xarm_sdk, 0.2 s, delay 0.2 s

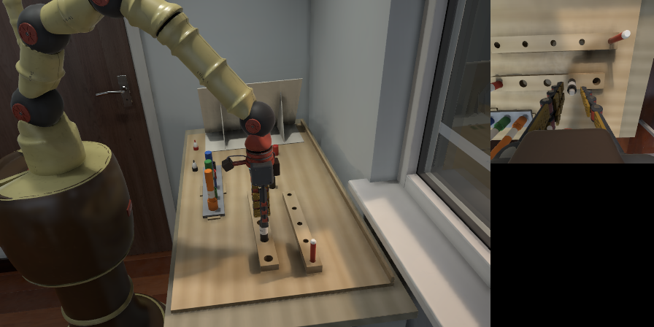R 614 -237 118, 0 0 -100, 0 -100 0, 36. Base. Camera 526 -1025 732, 6 87 -49, 99 -10 -7
arm.set_servo_cartesian([613.8, -236.7, 118.0, -179.8, -0.1, 0.1])
arm.set_gripper_position(233)
base.move(0.0, 0.0, 0.0)

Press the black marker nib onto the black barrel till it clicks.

arm.set_servo_cartesian([614.0, -236.6, 128.6, -179.9, -0.2, 0.1])
base.move(0.2, -0.1, 0.0)
